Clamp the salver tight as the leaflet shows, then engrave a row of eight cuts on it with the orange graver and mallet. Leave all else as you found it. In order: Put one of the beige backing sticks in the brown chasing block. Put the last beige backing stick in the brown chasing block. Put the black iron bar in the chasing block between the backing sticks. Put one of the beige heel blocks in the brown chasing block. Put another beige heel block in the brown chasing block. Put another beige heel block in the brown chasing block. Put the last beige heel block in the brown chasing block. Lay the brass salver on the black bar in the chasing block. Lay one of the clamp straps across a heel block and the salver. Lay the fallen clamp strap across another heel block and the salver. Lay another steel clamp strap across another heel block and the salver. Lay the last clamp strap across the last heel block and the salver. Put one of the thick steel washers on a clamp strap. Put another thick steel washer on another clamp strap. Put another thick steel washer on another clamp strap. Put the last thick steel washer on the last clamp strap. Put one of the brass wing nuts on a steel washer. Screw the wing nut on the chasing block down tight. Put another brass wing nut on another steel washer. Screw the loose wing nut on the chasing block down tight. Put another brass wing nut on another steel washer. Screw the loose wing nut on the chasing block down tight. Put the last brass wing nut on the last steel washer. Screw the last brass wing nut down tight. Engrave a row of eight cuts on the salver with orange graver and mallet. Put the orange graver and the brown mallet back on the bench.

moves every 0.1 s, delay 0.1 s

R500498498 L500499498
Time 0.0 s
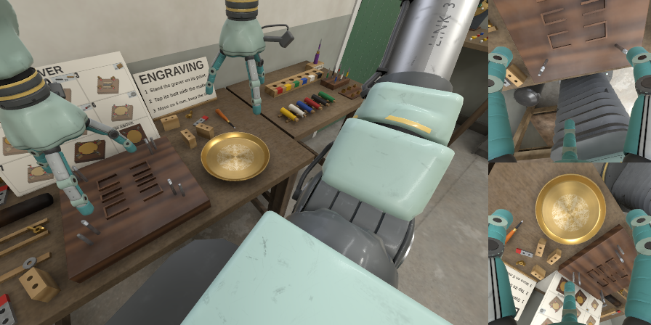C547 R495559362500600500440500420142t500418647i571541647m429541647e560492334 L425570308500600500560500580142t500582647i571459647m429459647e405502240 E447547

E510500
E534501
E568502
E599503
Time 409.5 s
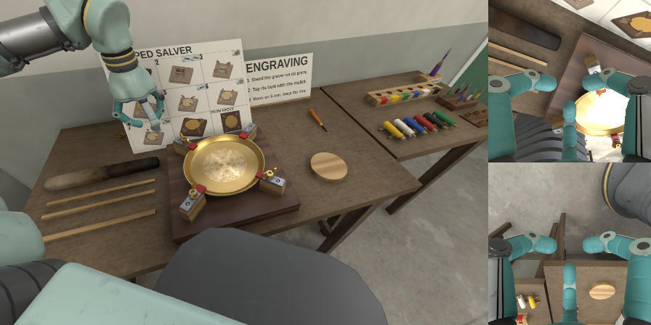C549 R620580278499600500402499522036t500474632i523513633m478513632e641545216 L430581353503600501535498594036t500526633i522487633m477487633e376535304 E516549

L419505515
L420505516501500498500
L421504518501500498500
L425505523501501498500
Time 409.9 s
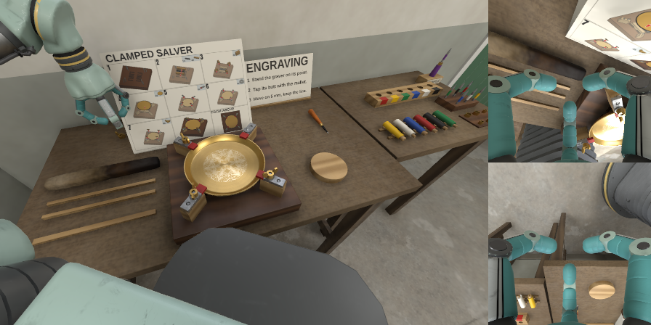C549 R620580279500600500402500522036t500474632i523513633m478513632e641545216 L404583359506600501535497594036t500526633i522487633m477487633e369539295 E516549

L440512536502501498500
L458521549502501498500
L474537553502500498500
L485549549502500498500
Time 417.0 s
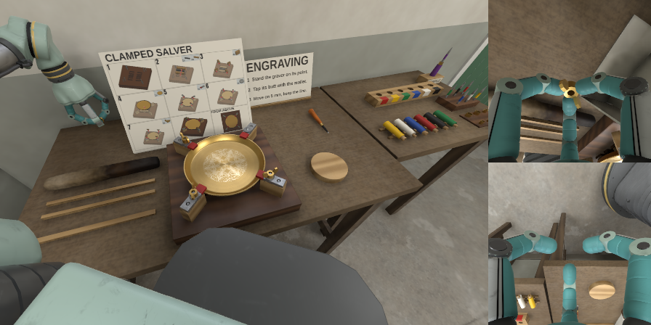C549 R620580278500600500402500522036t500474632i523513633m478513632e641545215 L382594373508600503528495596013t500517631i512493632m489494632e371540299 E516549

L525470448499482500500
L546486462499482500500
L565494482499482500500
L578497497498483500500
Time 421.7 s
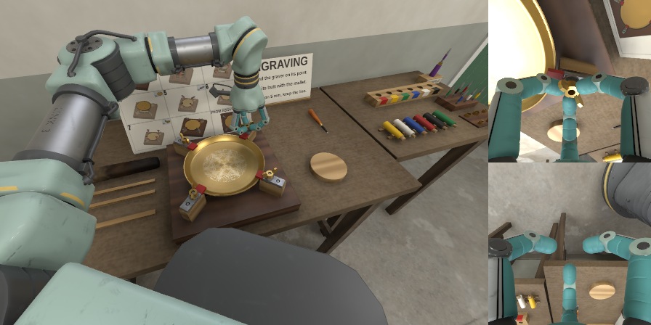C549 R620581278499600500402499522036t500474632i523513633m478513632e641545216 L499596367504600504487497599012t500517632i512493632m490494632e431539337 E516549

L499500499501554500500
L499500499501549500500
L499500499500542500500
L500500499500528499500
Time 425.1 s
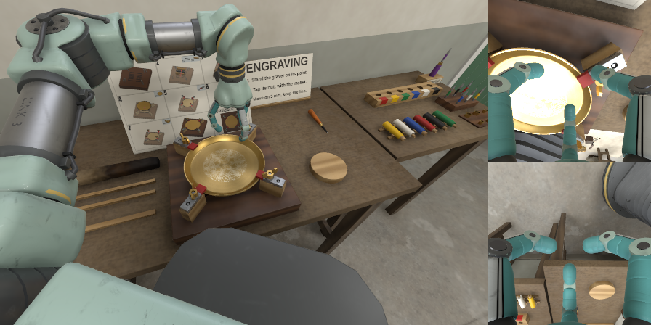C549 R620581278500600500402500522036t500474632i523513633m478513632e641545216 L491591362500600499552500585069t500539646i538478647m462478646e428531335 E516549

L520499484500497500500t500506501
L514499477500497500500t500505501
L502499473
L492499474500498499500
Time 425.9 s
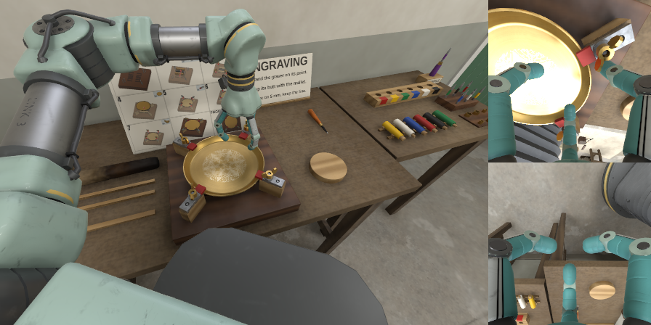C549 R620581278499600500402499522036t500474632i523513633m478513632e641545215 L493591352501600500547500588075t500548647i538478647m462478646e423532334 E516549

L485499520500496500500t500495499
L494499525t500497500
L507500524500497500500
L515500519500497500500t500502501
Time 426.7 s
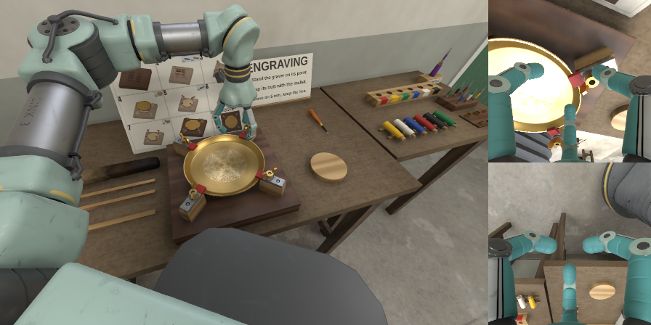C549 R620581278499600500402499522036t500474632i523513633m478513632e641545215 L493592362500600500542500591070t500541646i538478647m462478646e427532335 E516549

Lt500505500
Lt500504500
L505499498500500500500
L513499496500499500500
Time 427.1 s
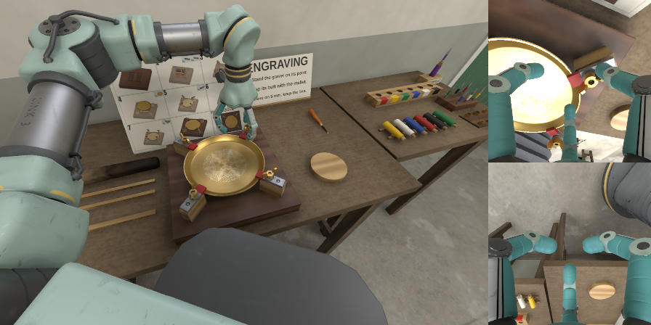C549 R620581278500600500402499522036t500474632i523513633m478513632e641545215 L493592362500600500541500591073t500545647i538478647m462478646e428532335 E516549

L518499490500498500500
L518499482500497500500t500501500
L510499476500497500500
L500499473t500498500
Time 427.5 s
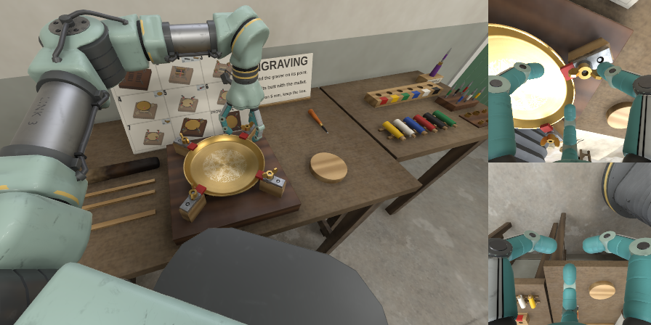C549 R620581278499600500402499522036t500474632i523513633m478513632e641545215 L498592359500600500539500592074t500547647i538478647m462478646e431532335 E516549

L489499476500498500500t500497500
L481499483500497500500t500496500
L476499492t500495500
L475499503500497500500t500494499
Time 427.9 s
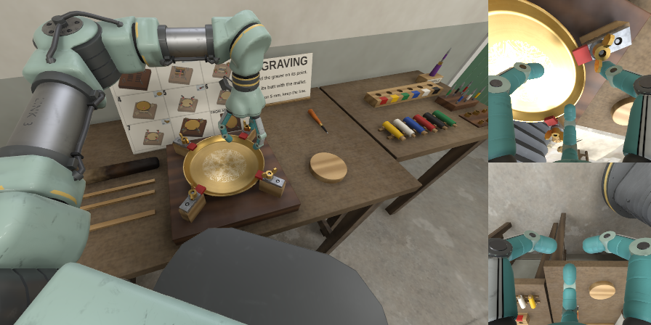C549 R620581278499600500402499522036t500474632i523513633m478513632e641545215 L496592352500600500537500593075t500548647i538478647m462478646e426532335 E516549

L479499513499497500500t500494499
L486499521500496500500t500496499
L497500524500496500500t500499500
L508500523
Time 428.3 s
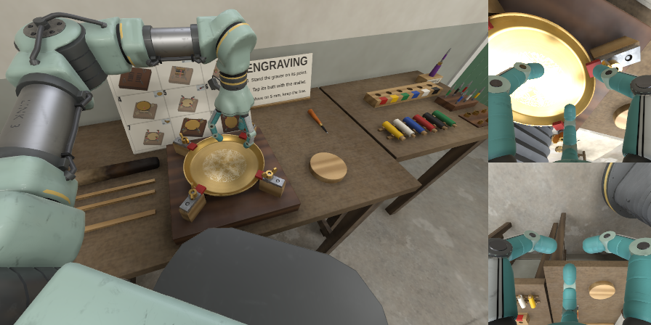C549 R620580278500600500402499522036t500474632i523513633m478513632e641545216 L490592356500600500534500594069t500540646i538478647m462478646e423532334 E516549

L517500517500497500500t500503501
L523500508500497500500t500505501
L524499497500497500500t500507501
L522499486500497500500t500506501
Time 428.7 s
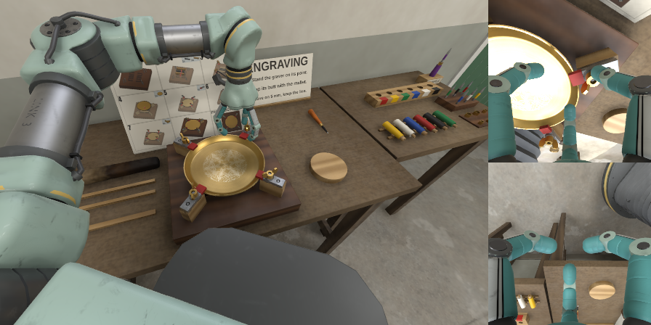C549 R620581278500600500402500522036t500474632i523513633m478513632e641545215 L495592361500600500530500595070t500540646i538478647m462478646e431532336 E516549

L515498478t500505501
L505499473500498500500
L493499475500498500500t500499500
L483499480500497500500t500497499
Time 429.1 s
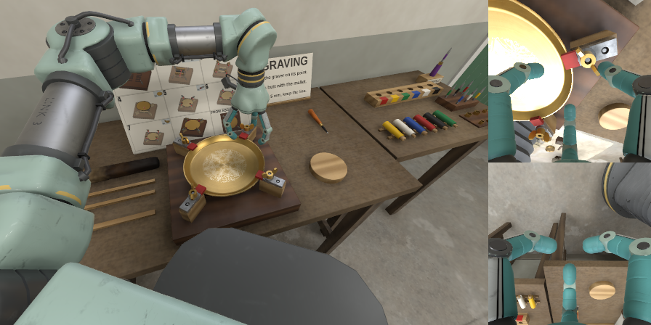C549 R620581278499600500402499522036t500474632i523513633m478513632e641545215 L500592355500600500527500596075t500549647i538478647m462478646e431533336 E516549

L477499489500497499500t500495499
L474499499500497499500t500494499
L476499510500496500500t500494499
L483499519500496500500
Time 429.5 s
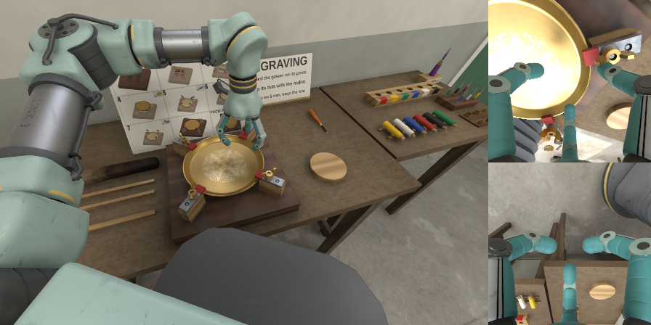C549 R620581278499600500402499522036t500474632i523513633m478513632e641545215 L494592352501600500525500597072t500544646i538478647m462478646e424533334 E516549

L494500524
L505500524500497500500
L515500519500497500500t500503501
L522500511500497500500t500505501
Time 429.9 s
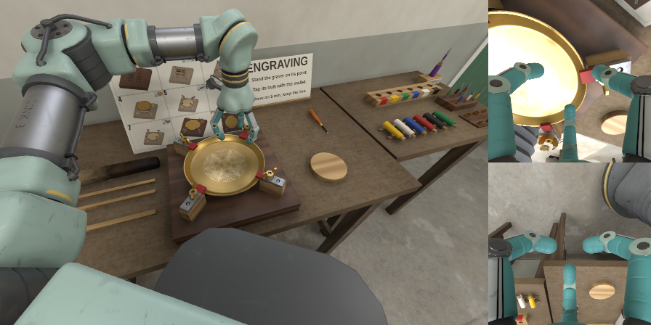C549 R620581278500600500402499522036t500474632i523513633m478513632e641545216 L492592359500600500521500598069t500540645i538478647m462478646e427533335 E516549

L523499506500498500500
L518499506t500505501
L509498510
L499498515
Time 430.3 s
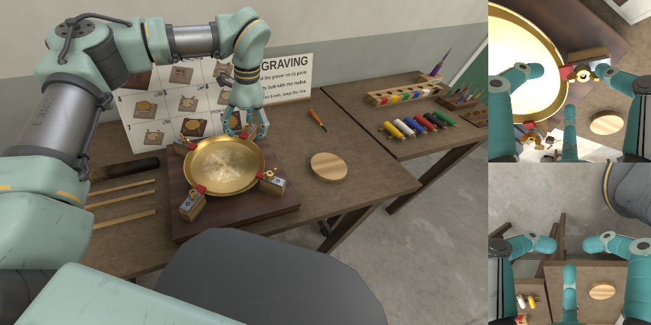C549 R620581278499600500402499522036t500474632i523513633m478513632e641545215 L499592362500600500519500598073t500545647i538478647m462478646e434533336 E516549

L494497515t500499500
Lt500498500
hold
hold
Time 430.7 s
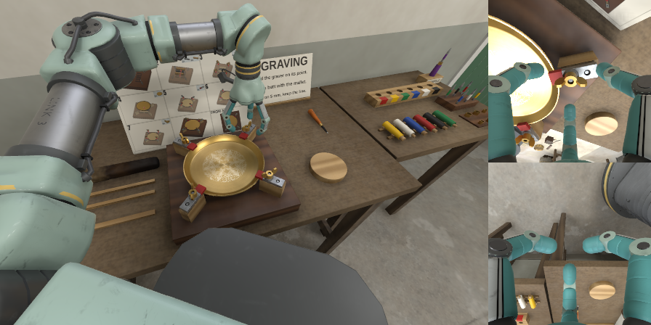C549 R620581278500600500402499522036t500474632i523513633m478513632e641545215 L498592367500600500519500598073t500545647i538478647m462478646e434533336 E516549

hold
L499501500501494500500t500495494i496502495m504502495
L499505500501490500500t500491491i490506486m511506486
L499511500t500489487i490506487
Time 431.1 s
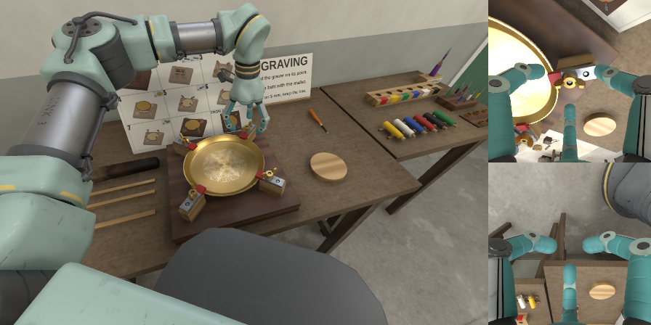C549 R620581278499600500402499522036t500474632i523513633m478513632e641545215 L498592367500600500514500599061t500539642i533481641m467481641e434533336 E516549

L499515500500495500500t500489490i491505491m509505491
L499512499t500493498i496502501m504502501
L499507499t500505504i499501500m501500500
Lt500500499i499501499m501500499
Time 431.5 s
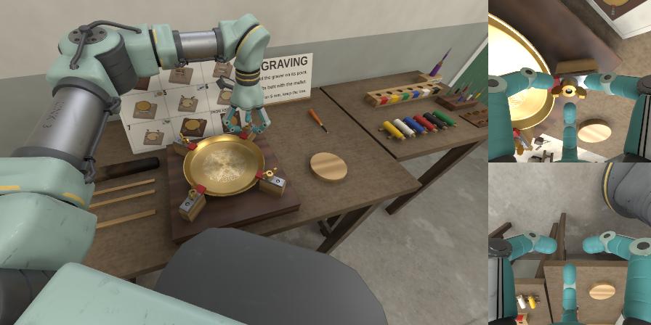C549 R620581278499600500402499522036t500474632i523513633m478513632e641545215 L498597367500600500510500600043t500530636i526485635m475486635e434536337 E516549

Lt500500497i500500498
Lt500496496i499500499
Lt500499499i496502498m504502498
Lt500499499i497502500m503502500
Lt500494500i496503500m504502501
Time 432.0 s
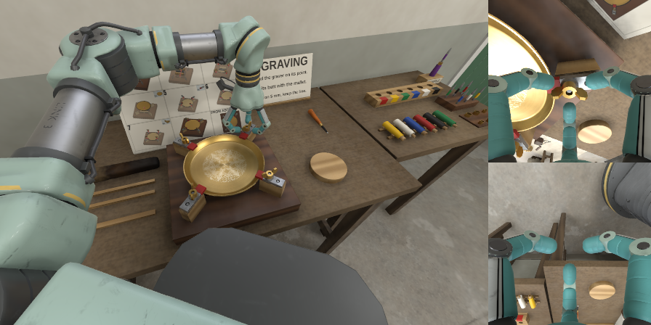C549 R620581278499600500402499522036t500474632i523513633m478513632e641545215 L498597367500600500510500600039t500530633i523486632m477486632e434536337 E516549

Li496502501m503502501
Lt500495500i496502500m504502500
Lt500496500i496502500m504503500
Lt500496500i495503500m504503500
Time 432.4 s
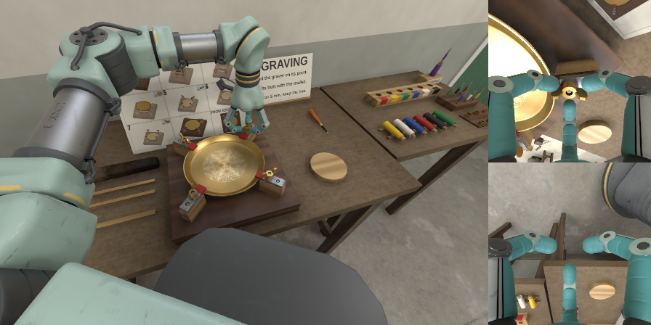C549 R620581278499600500402499522036t500474632i523513633m478513632e641545215 L498597367500600500510500600029t500524633i519489633m481489632e434536337 E516549

Lm504503500
Lt500496500i495503500m504502500
Lt500496500i495503500m505502500
L499499499t500496500i495503499m504502500
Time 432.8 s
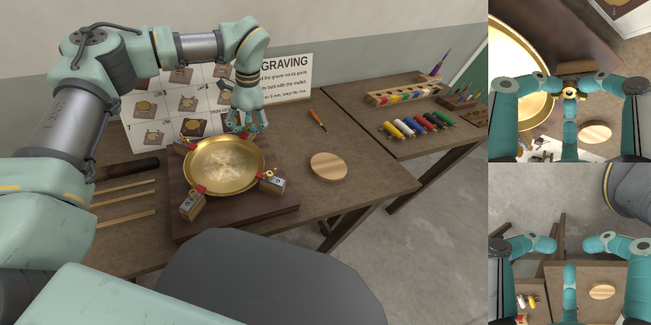C549 R620581278499600500402499522036t500474632i523513633m478513632e641545215 L498597367500600500510500600019t500519633i515492633m485492633e434536337 E516549

Lt500495500i494502499m500500499
Lt500495500i496501499
Lt500497497i493503495m506504496
Lt500492493i485507488m516509489
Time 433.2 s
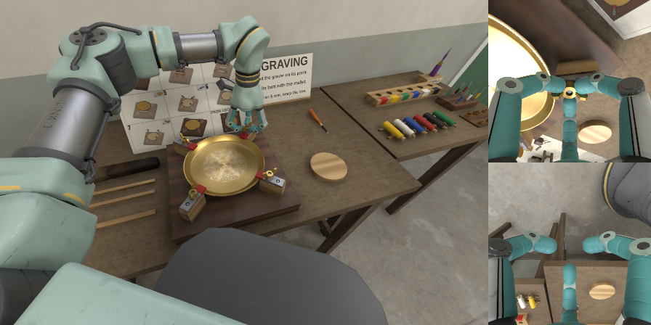C549 R620581278499600500402499522036t500474632i523513633m478513632e641545215 L498597367500600500510500600015t500515634i513493634m485492633e434536337 E516549

L500499499500511500500t500487489i478511480m523513482
L499498499500531500500i479510482m521511483
L499497500500549500500t500489492i481508485m519510486
L499497500500560500500t500490493i482506487m517509488
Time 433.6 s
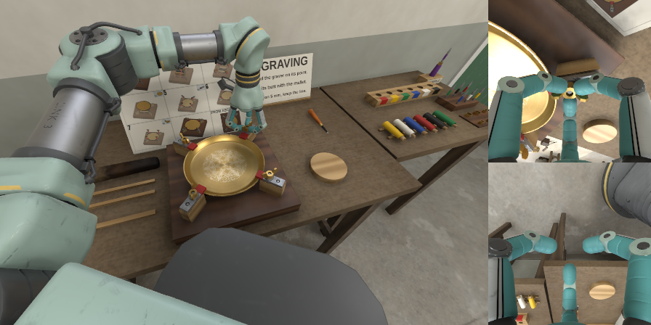C549 R620581278499600500402499522036t500474632i523513633m478513632e641545215 L498597367500600500528500596012t500514632i513496632m487493632e435535337 E516549

L499497500500563500500
L499497499500565500500i481506486m518509487
L499498499500565500500i482506487m517509488
L499498499500565500500t500490492i482507486m518509486
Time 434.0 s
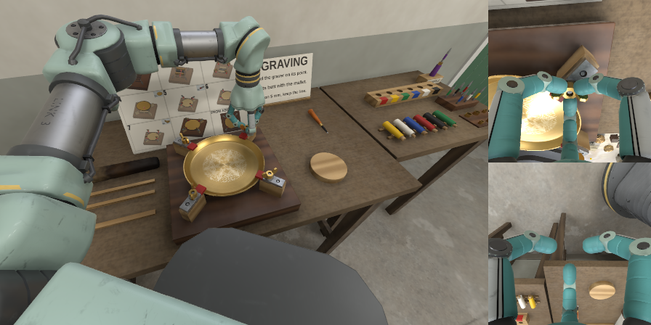C549 R620581278499600500402499522036t500474632i523513633m478513632e641545215 L498597367500600500584500554012t500514632i512495633m487493632e435532336 E516549

L499498499500565500500
L499498498500565500500t500488491i481508484m522510484
L499498498500566500500t500486489i480510482m524510481
L499498497500566500500t500485488i481511482m526509480
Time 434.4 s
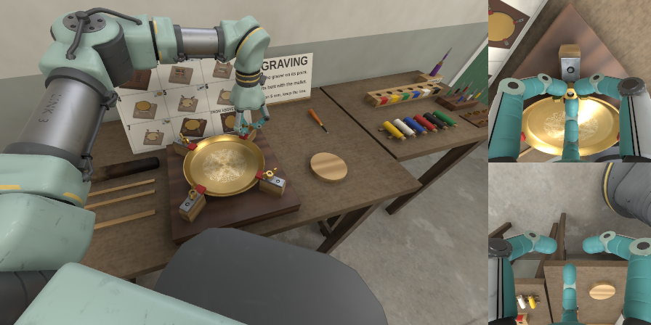C549 R620581278499600500402499522036t500474632i523513633m478513632e641545215 L498597367500600500599500484013t500515632i509493632m484495633e436530335 E516549

L498498497500566500500i482512482
L497498496500566500500i483513481m527509480
L496498495500562500500
L496498495500555500500
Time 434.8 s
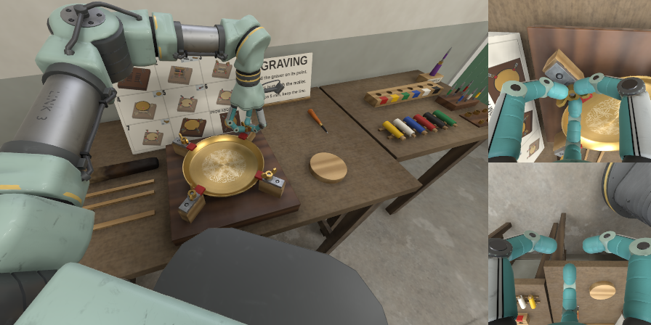C549 R619581278499600500402499522036t500474632i523513633m478513632e640545214 L499597368500600501562501421013t500514632i505493631m480498633e436528335 E516549

L495498495500546500500
L494499496500536500500i486512484m530507478
L493499497499526500500
hold
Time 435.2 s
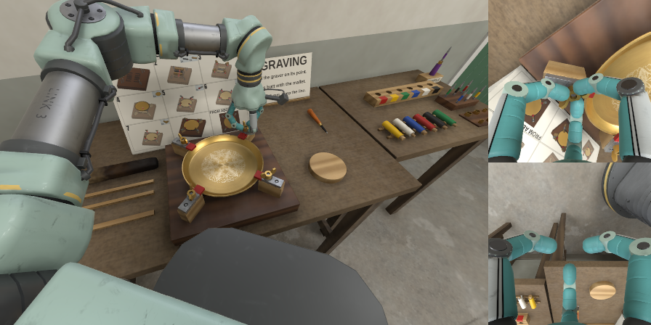C549 R619581278499600500402499522036t500474632i523513633m478513632e640545215 L499597367499600501517501402013t500514632i504493630m478499633e436527335 E516549

L491499498499508499500
hold
hold
hold
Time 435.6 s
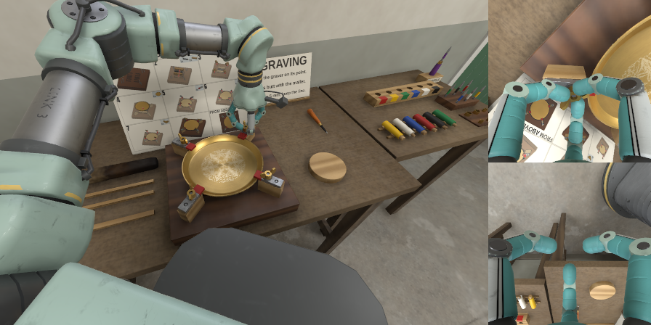C549 R619581278499600500402499522036t500474632i523513633m478513632e640545215 L499597367499600501509501400013t500513632i503493630m477499634e436527335 E516549

Lt500493495i494506493m517506491
Lt500499500i499500500m501500500
Lt500502500i501499500m499499500
L490499498t500503500i503498500m498498500
Lt500504499i504498500m498498499
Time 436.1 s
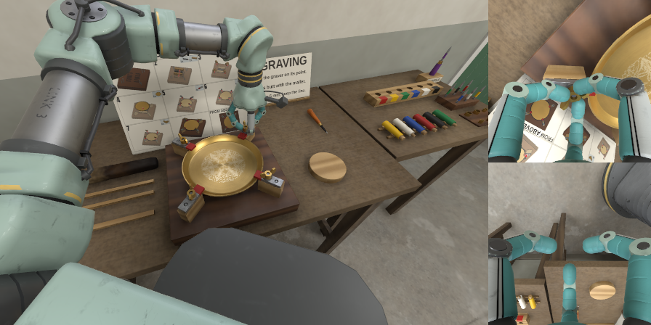C549 R619581278499600500402499522036t500474632i523513633m478513632e640545215 L499597367499600501508501400016t500514633i503493629m475499634e436527335 E516549

Lt500509500i512495501m496494499
Lt500514500i515494502m496489499
Lt500515501i514496503m500491500
Lt500515501i509498502m504494500
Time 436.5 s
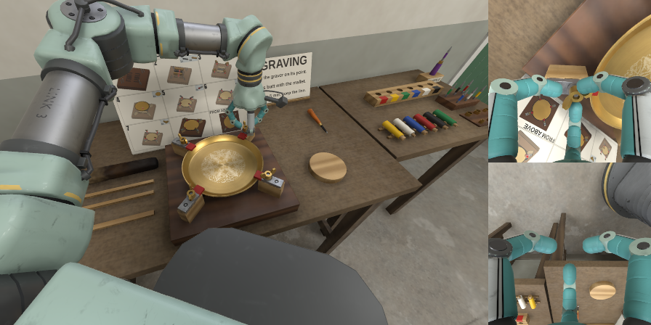C549 R619581278499600500402499522036t500474632i523513633m478513632e640545215 L499597367500600501508501400033t500522631i517487631m472490633e436527334 E516549

Lt500513502m505498500
Lt500511502i503500501
Lt500503501
Lt500494500
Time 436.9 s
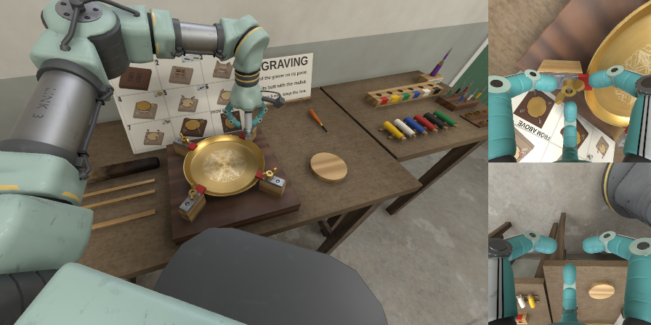C549 R619580278500600500402500522036t500474632i523513633m478513632e641545216 L498597367500600500508500400041t500534633i522487633m477488633e436527335 E516549

Lt500492500
hold
hold
L498495499500494500500m501499500
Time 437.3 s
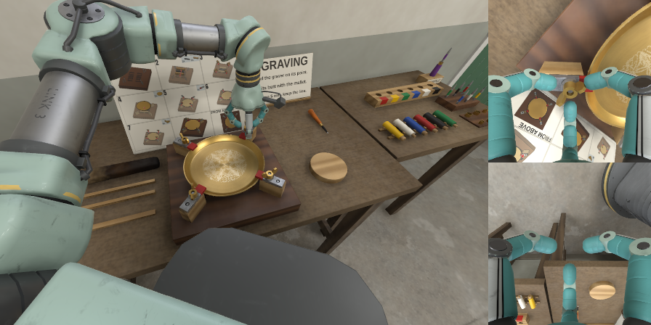C549 R620581278499600500402499522036t500474632i523513633m478513632e641545215 L498597367500600500507500400037t500528633i522487633m477488633e436527335 E516549

L498489500500485500500t500498499
L498483499500476500500t500497499
L498478499500469500500
L494479497501461500500
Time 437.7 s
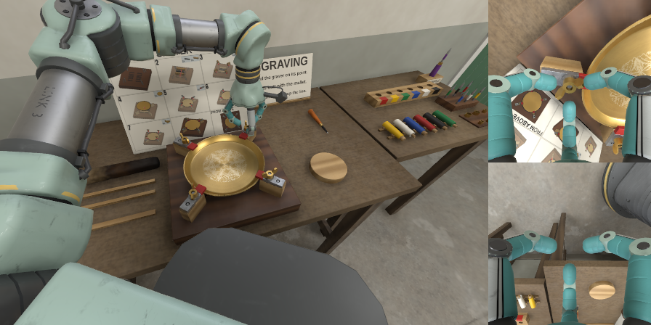C549 R620581278499600500402499522036t500474632i523513633m478513632e641545215 L498593367500600500529500404036t500526633i522487633m478487633e436525334 E516549

L488483493500454500500e489498498
L483489490500448500500t500501500
L479492488500445499500
L478494488500443499500
